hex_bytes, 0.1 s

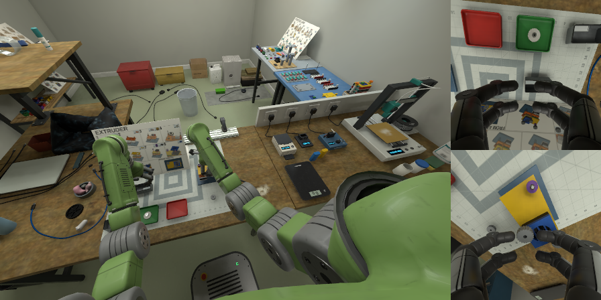R -64 681 424, 18 98 -6, 29 0 96, 30, tips 18 -23 130, 18 23 130, -18 23 130, -18 -22 130. L -385 650 333, 0 100 0, -96 0 -28, 22, tips 18 19 131, 18 -19 130, -18 -19 130, -18 18 130. Base. Camera 787, 0 78 63, 100 0 0

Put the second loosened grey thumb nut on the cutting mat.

7FF80080A7FD7FB7F2D1F8008268008007DA8008007DA80080081A800800800800800800800D28800800800800800800800800800800800800800800800
